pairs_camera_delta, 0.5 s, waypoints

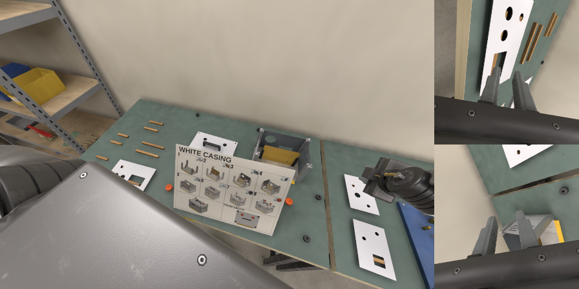R 489 96 535, 33 1 94, -36 92 11, 29. L -438 174 700, 26 -24 93, 15 -94 -29, 20. Base. Camera 732, 0 -63 -78

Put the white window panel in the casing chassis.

R: position x=+0 y=+0 z=+0 | L: position x=-6 y=+23 z=+50 rotation rx=-0.1 ry=-2.1 rz=+0.3 | base forward=+0 left=+0 turn_left=+0.0
